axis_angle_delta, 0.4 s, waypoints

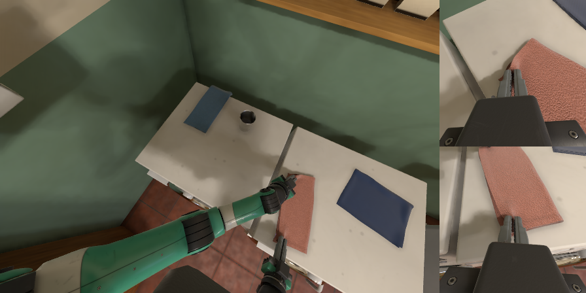R 248 -243 27, 77 -15 -62, -19 -98 0, 4. L 492 -203 25, 67 -41 -62, -53 -85 0, 4. Base. Camera 249 27 669, 32 18 -93, 48 -88 0

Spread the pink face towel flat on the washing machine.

right position: 0.3 0.0 2.8; rotation: -0.12 -0.95 -0.28 0.2; gripper: 0.6
left position: -0.3 -0.1 2.9; rotation: -0.73 -0.18 0.66 0.3; gripper: 0.6
base: 0.0 0.0 0.0
